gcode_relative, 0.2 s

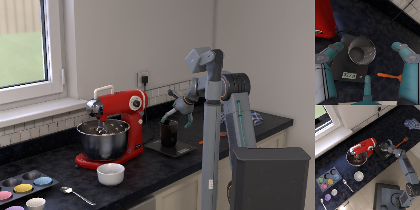R 644 223 169, 59 36 -72, 56 -83 4, 125, tips 0 -70 146, 61 36 147, -61 36 147. Camera -1340 380 773, 96 -3 -26, -3 -100 1

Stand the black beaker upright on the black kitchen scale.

G91 G1 X-5.7 Y-3.8 Z11.9 A0.0 B0.0 C0.0 S125.1
